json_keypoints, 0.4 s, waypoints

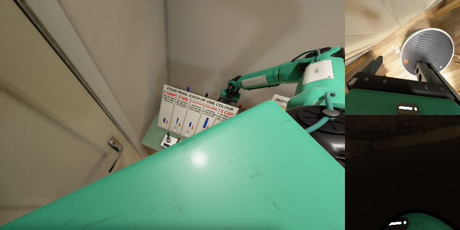R 451 -598 861, 0 0 -100, -74 -67 0, 26. L 131 289 706, 0 0 -100, 0 -100 0, 110. Base. Head -26 60. Camera 112 -31 1676, 45 -22 -87, -43 -90 0
{"right": {"points": [450.6, -598.1, 980.9, 468.0, -582.1, 861.0, 433.8, -613.1, 860.7]}, "left": {"points": [130.3, 288.6, 826.1, 130.5, 223.7, 706.1, 130.5, 353.7, 706.2]}, "base": [0.0, 0.0, 0.000], "head": [-0.450, 1.050]}

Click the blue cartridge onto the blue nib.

{"right": {"points": [448.7, -597.3, 966.7, 466.2, -581.4, 846.8, 432.0, -612.4, 846.6]}, "left": {"points": [130.2, 288.7, 826.1, 130.4, 223.6, 706.2, 130.4, 353.6, 706.1]}, "base": [-0.2, 0.0, 0.000]}
